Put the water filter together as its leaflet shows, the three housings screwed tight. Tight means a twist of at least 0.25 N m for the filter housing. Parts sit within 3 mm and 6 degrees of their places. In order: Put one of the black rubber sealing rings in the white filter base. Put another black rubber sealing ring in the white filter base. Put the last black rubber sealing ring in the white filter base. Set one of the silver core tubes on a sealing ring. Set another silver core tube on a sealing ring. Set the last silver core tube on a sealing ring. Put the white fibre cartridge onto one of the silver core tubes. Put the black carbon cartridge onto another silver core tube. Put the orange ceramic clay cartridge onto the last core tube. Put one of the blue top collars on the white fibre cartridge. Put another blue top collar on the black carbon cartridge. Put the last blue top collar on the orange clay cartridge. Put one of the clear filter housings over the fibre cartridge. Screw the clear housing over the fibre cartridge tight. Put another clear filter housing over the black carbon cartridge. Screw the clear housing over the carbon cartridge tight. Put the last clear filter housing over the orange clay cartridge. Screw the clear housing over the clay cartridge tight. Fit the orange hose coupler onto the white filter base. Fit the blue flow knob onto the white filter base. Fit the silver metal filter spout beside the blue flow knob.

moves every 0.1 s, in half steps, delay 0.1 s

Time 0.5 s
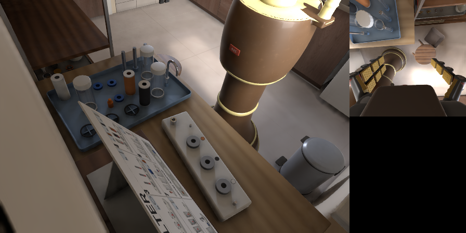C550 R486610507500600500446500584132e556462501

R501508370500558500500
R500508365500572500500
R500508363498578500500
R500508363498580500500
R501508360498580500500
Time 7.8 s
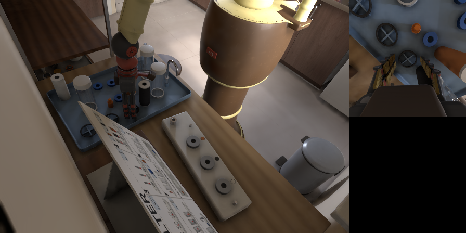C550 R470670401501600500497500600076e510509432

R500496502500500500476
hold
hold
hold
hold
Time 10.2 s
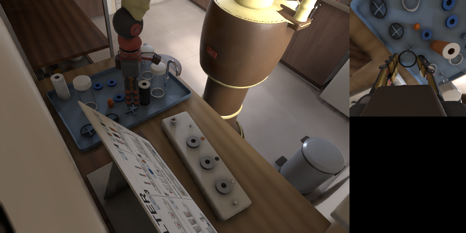C550 R474648397499600500496500600057e520491434

R578462424502488498500
R581482419500484498500
R585502419500484498500
R583512419498484498500
R583516419498482498500
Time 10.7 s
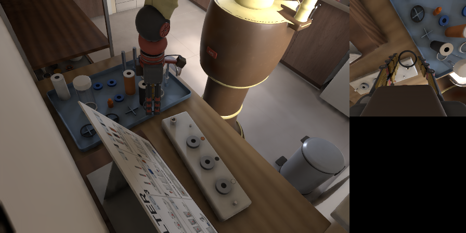C550 R493640378500600501486499599057e534486426

R583516419498482498500
R583516419498482498500
R585518419498482498500
R583518419498484500500
R583518419498484500500
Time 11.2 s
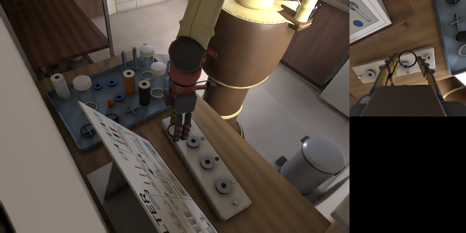C550 R514645356500600501471499596057e545492413

R583518419498482498500
R583516419498482498500
R583516421498484498500
R581516421498488498500
R574516428498492498500
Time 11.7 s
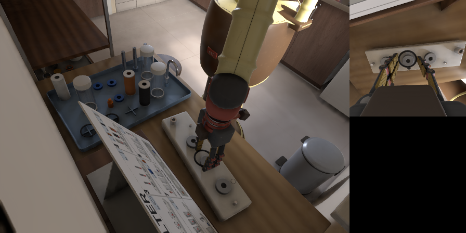C550 R535650335500600501457499590057e557500400

R562512440498494498500
R542506459
R527502478
R511498490498500500500
hold
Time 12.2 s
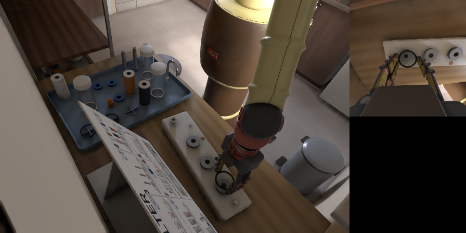C550 R549654321501600501453500588057e565508393

R500496502
hold
hold
R500500502
R500506502
R500516502
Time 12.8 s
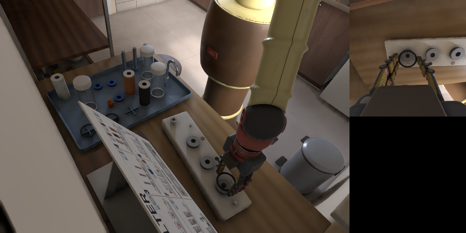C550 R549654321500600500453500588057e565509393

R500524502
R500524502
R501518504
R500510502
R498504502
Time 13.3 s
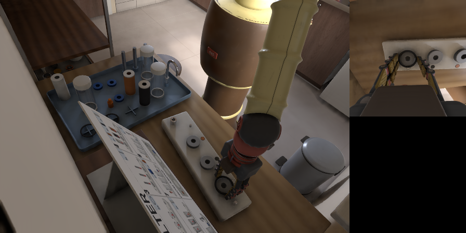C550 R549660320500600501453500588057e565513391

R500500502
R502498502
R503498504
R501498506
R499498506
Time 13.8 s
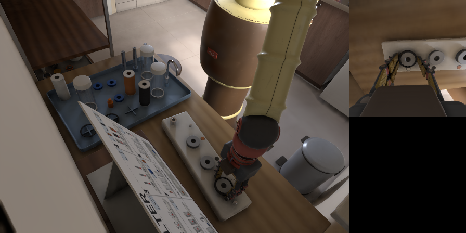C550 R549661320500600500453500588057e565514391

R499498504
R498498500
R500498500
R502500502
R503502504
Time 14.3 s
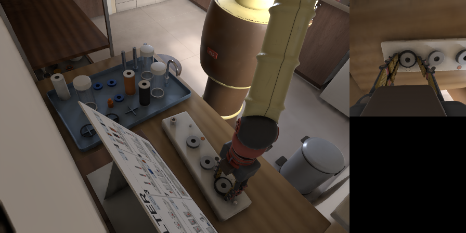C550 R549662320501600500453500588057e565515391

R501502504
R501500504500500500514
R501498504500500500509
hold
hold
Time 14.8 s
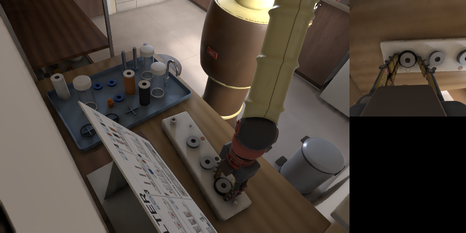C550 R549663320500600500453500588057e565515391

hold
R500496502
R500494502500500500509
R500490502
R500484502
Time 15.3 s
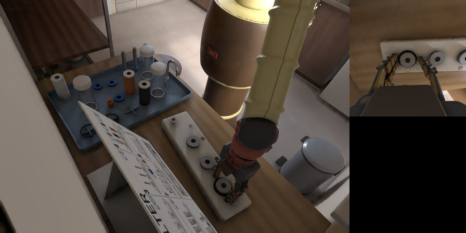C550 R549663321500600501453500588067e565515390

R500476502
R501470504
R501470504
R500474502
R500484502
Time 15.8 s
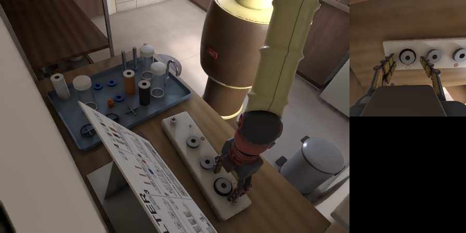C550 R549657321500600500453500588076e565512392

hold
hold
R492490513
R480480527
R459468551500496500500
R442460569500490500500
